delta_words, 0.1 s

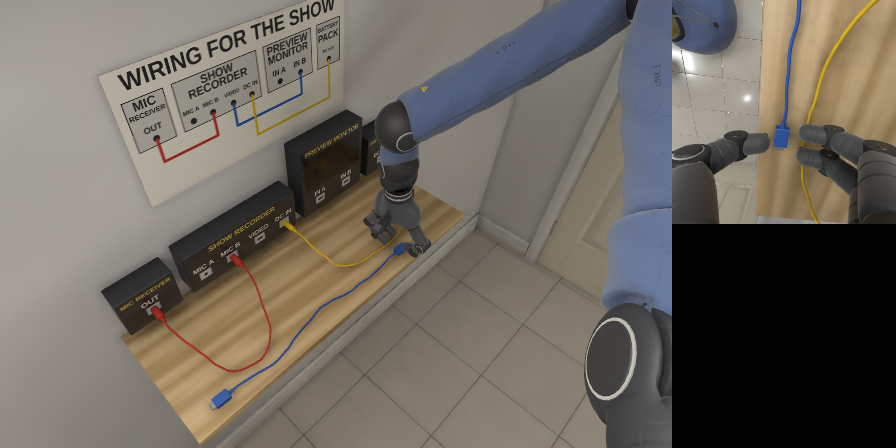R 145 815 717, 9 99 10, -74 0 67, 31, tips 0 -28 159, 15 26 160, -15 26 160. Base. Camera 850, 0 72 69, 100 0 0

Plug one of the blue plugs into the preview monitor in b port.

R right 6 down 5 away 3 cw 2 open 1t500499501i500499500m500500500 B500500500
